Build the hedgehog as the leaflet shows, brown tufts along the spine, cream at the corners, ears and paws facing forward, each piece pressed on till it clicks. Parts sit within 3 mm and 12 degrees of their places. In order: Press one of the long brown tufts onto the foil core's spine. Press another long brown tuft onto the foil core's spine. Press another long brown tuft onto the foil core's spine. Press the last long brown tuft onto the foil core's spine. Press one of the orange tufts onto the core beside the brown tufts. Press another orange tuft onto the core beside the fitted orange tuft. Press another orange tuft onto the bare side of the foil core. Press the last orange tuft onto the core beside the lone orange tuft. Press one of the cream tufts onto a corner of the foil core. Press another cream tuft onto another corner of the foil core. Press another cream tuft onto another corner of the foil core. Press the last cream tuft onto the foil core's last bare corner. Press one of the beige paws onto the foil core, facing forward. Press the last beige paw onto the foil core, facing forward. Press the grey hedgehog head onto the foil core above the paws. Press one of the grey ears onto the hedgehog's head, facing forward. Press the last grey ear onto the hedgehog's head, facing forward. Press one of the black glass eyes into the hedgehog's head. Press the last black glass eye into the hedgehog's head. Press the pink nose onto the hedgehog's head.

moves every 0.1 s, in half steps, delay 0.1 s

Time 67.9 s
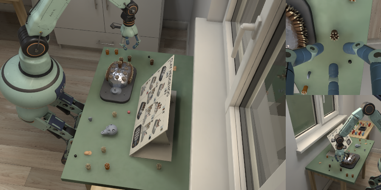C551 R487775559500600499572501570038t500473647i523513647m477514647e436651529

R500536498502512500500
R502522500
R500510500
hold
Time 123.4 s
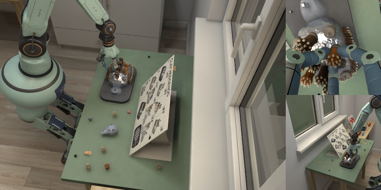C551 R466774518507599487450515585013t500487645i514507646m488507646e419638512

R500508500
R500510500
R500500500
hold
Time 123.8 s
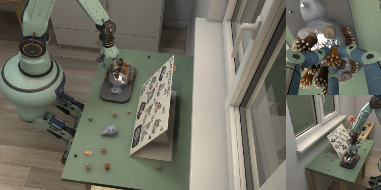C551 R466774517507599487450515585013t500487645i514507646m487507645e419638512

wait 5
R502500502
hold
R500498500
R502498500i475490485m523489486
R502496500
hold
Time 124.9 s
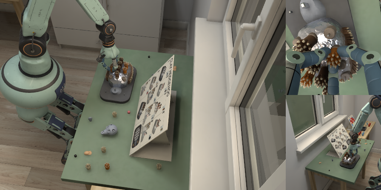C551 R466774517507599487449514585013t500487645i514508646m487508646e419638512

R500500500
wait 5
R502500502t500512494i479491488m519491489
Rt500505498i492496496m508496496
Rt500499500i501500500m499500500
Rt500497500i502502500m497502500
Rt500496500i503502500m496502500
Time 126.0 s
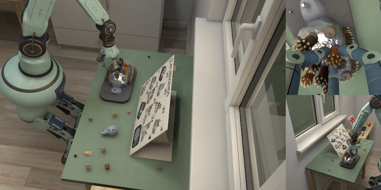C551 R467774518507599487449515585017t500485646i516509646m486508646e419638512

Rm497502500
Ri501502500
Rt500498500i500501500m499501500
Rt500498500m499501500
R498492500t500497500i501500500m498501500
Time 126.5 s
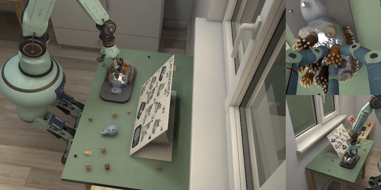C551 R467774518507599487449515585024t500481646i518511646m483510646e419638512

R498482498
R498466498
R500448498t500499501
R502440478
